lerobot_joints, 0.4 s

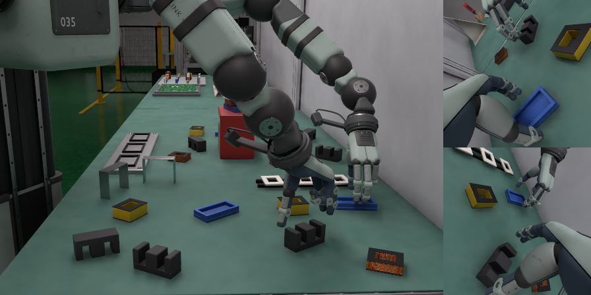R joints 103 -13 4 71 -26 -5 -41, 557 23 52, 0 0 -100, 46 89 0, 81, tips 13 -11 103, 20 89 104, 5 89 105, -8 34 55. L joints 91 28 29 56 -10 -36 -86, 597 225 33, 0 0 -100, -42 91 0, 60, tips 13 -3 105, 20 -75 106, 5 -76 106, -9 -34 56. Torso joints 839. Base. Camera 748 -637 342, -45 86 -26, 89 46 1
{"right_j1.pos": 103.0, "right_j2.pos": -12.7, "right_j3.pos": 4.2, "right_j4.pos": 70.7, "right_j5.pos": -26.1, "right_j6.pos": -5.4, "right_j7.pos": -40.9, "right_grip.pos": 100, "right_thumb_x.pos": 12.6, "right_thumb_y.pos": -10.6, "right_thumb_z.pos": 103.2, "right_index_x.pos": 19.7, "right_index_y.pos": 88.9, "right_index_z.pos": 104.3, "right_middle_x.pos": 5.2, "right_middle_y.pos": 89.5, "right_middle_z.pos": 105.3, "right_ring_x.pos": -8.4, "right_ring_y.pos": 33.6, "right_ring_z.pos": 55.4, "left_j1.pos": 90.9, "left_j2.pos": 27.5, "left_j3.pos": 28.6, "left_j4.pos": 55.8, "left_j5.pos": -10.2, "left_j6.pos": -36.2, "left_j7.pos": -86.2, "left_grip.pos": 74, "left_thumb_x.pos": 12.7, "left_thumb_y.pos": -3.1, "left_thumb_z.pos": 104.9, "left_index_x.pos": 19.6, "left_index_y.pos": -75.3, "left_index_z.pos": 105.6, "left_middle_x.pos": 5.2, "left_middle_y.pos": -75.9, "left_middle_z.pos": 105.7, "left_ring_x.pos": -8.7, "left_ring_y.pos": -34.1, "left_ring_z.pos": 55.6, "t1.pos": 839.3, "forward.pos": 0.0, "left.pos": 0.0, "turn_left.pos": 0.0}

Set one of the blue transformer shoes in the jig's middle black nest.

{"right_j1.pos": 101.2, "right_j2.pos": -12.6, "right_j3.pos": 4.0, "right_j4.pos": 69.0, "right_j5.pos": -26.0, "right_j6.pos": -5.6, "right_j7.pos": -41.0, "right_grip.pos": 100, "right_thumb_x.pos": 12.6, "right_thumb_y.pos": -7.6, "right_thumb_z.pos": 104.2, "right_index_x.pos": 19.7, "right_index_y.pos": 82.9, "right_index_z.pos": 105.3, "right_middle_x.pos": 5.2, "right_middle_y.pos": 86.5, "right_middle_z.pos": 105.3, "right_ring_x.pos": -8.5, "right_ring_y.pos": 33.3, "right_ring_z.pos": 55.2, "left_j1.pos": 89.6, "left_j2.pos": 27.1, "left_j3.pos": 28.9, "left_j4.pos": 54.4, "left_j5.pos": -10.5, "left_j6.pos": -36.3, "left_j7.pos": -86.1, "left_grip.pos": 72, "left_thumb_x.pos": 12.7, "left_thumb_y.pos": -4.1, "left_thumb_z.pos": 104.9, "left_index_x.pos": 19.6, "left_index_y.pos": -73.3, "left_index_z.pos": 105.6, "left_middle_x.pos": 5.2, "left_middle_y.pos": -72.9, "left_middle_z.pos": 105.7, "left_ring_x.pos": -8.7, "left_ring_y.pos": -34.1, "left_ring_z.pos": 55.7, "t1.pos": 839.2, "forward.pos": -0.1, "left.pos": -0.1, "turn_left.pos": 0.0}
